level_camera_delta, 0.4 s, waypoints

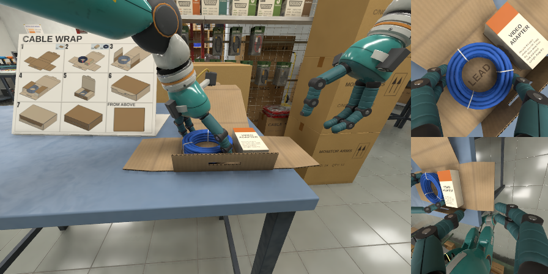R 239 111 308, -44 90 -2, 90 44 2, 55, tips 0 -37 145, 12 36 146, -12 36 146. L 1 175 323, 29 91 29, 70 0 -72, 110, tips 0 64 146, 12 -63 147, -12 -64 147. Base. Head -25 27. Camera 1067, 0 46 89, 100 0 0

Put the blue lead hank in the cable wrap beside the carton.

R500500500t500500500i500500500m500500500 L500504500500500500502t500502500i500498500m500498500
